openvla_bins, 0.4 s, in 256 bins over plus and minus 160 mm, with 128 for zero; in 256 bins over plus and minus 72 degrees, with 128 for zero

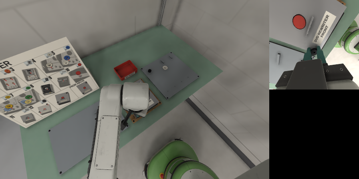R 5 115 486, 0 44 90, 93 33 -16, 21. Base. Head -34 64. Camera 540, 0 -44 -90

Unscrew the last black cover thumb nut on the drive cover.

128 128 128 128 114 99 47 128 128 128 128 128
